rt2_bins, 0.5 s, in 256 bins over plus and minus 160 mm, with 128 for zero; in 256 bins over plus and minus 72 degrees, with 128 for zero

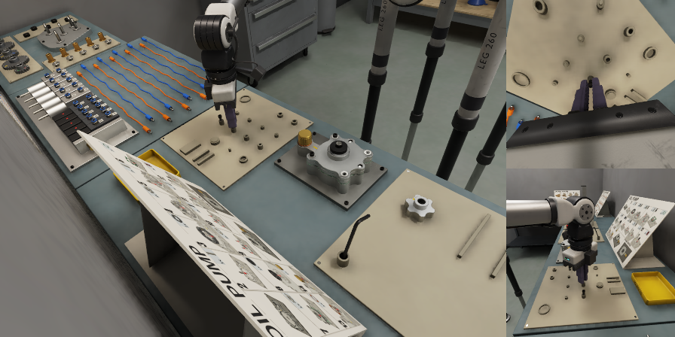R 683 -106 35, 0 0 -100, 49 87 0, 9. Base. Camera 923 521 527, -28 -65 -71, -85 51 -13

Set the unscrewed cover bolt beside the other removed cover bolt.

0 128 128 127 128 128 128 241 128 128 128
